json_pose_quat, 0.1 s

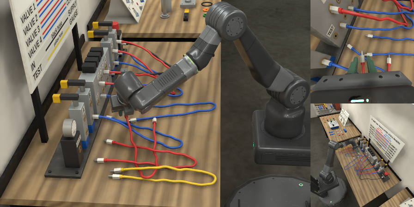R 638 169 71, 21 -54 -81, -93 -37 0, 26. Base. Camera 302 1563 1025, 13 -83 -54, -99 -13 -5
{"arm": {"position": [0.638, 0.169, 0.071], "rotation": [0.173, 0.787, -0.536, 0.253], "gripper": 0.026}, "base": [0.000, 0.000, 0.000]}

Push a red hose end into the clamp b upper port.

{"arm": {"position": [0.638, 0.169, 0.061], "rotation": [0.175, 0.787, -0.534, 0.254]}}
